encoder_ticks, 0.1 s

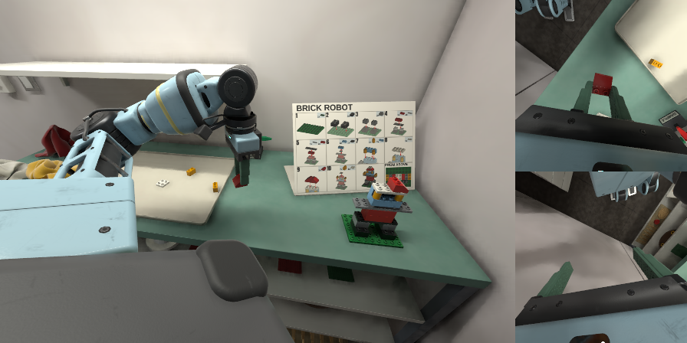R joints 33 119 48 123 -36 108 -125, 270 -310 326, 0 0 -100, 0 100 0, 110. L joints 104 92 -50 123 104 -110 26, 344 449 150, -1 1 -100, 15 99 0, 31. Torso joints 346. Base. Head 60 33. Camera 178 78 426, 41 73 -55, 87 -49 0
2419,3402,2599,3444,1635,3273,621,110,3237,3092,1481,3452,3230,798,2339,31,346,0,0,2048,2736,2425

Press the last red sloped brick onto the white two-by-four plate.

2417,3398,2597,3449,1632,3270,622,110,3269,2932,1477,3394,3191,742,2341,0,348,0,0,2048,2736,2425
